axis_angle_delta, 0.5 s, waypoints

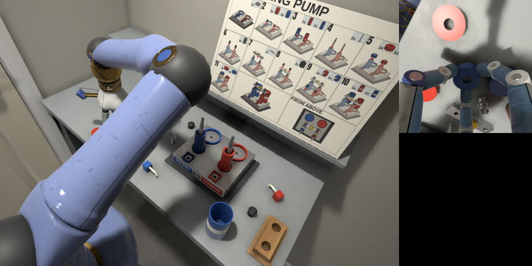R 442 247 35, 0 1 -100, 100 8 0, 33, tips 0 -21 146, 22 13 146, -23 14 146. Base. Camera 105 -231 589, 61 32 -73, 54 -84 8

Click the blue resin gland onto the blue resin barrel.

position: 0.2 -1.0 8.1; rotation: -0.02 0.11 0.99 0.5; gripper: 1.9; thumb: 0.0 2.8 -1.6; index: -3.3 -1.9 -2.3; middle: 3.4 -2.2 -2.4
base: 0.0 0.0 0.0
